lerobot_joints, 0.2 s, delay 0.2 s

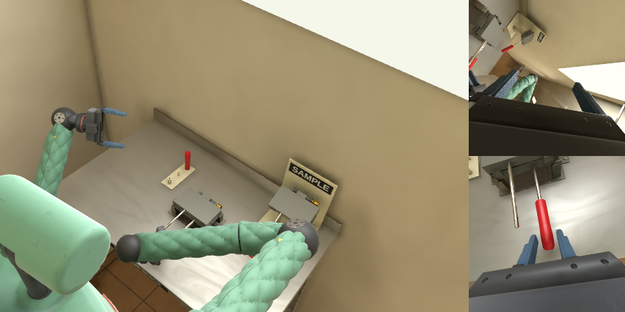R joints 80 6 -117 125 -145 96 129, 485 139 59, 59 -1 -81, -2 -100 0, 38. L joints 9 24 31 113 -72 86 64, 642 461 320, 45 -89 0, 35 18 92, 110. Torso joints 799. Camera -50 -414 1348, 60 35 -72, 59 -80 10
{"right_j1.pos": 79.9, "right_j2.pos": 6.4, "right_j3.pos": -117.4, "right_j4.pos": 125.3, "right_j5.pos": -144.7, "right_j6.pos": 96.2, "right_j7.pos": 129.0, "right_grip.pos": 34, "left_j1.pos": 8.7, "left_j2.pos": 24.3, "left_j3.pos": 31.2, "left_j4.pos": 112.6, "left_j5.pos": -72.4, "left_j6.pos": 86.4, "left_j7.pos": 64.2, "left_grip.pos": 100, "t1.pos": 799.2}

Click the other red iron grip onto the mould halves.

{"right_j1.pos": 81.6, "right_j2.pos": 8.2, "right_j3.pos": -112.2, "right_j4.pos": 127.9, "right_j5.pos": -141.3, "right_j6.pos": 96.2, "right_j7.pos": 130.7, "right_grip.pos": 38, "left_j1.pos": 8.7, "left_j2.pos": 24.3, "left_j3.pos": 31.2, "left_j4.pos": 112.6, "left_j5.pos": -72.4, "left_j6.pos": 86.3, "left_j7.pos": 64.2, "left_grip.pos": 100, "t1.pos": 798.5}
